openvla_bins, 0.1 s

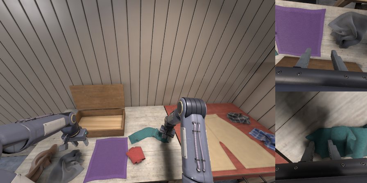R 241 403 798, 0 83 56, -88 -27 40, 33. L -339 318 555, 1 83 56, -100 5 -6, 51. Base. Camera 796, 0 -83 -56

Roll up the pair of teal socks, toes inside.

128 128 128 128 128 128 65 128 128 128 128 128 128 118 128 128 128
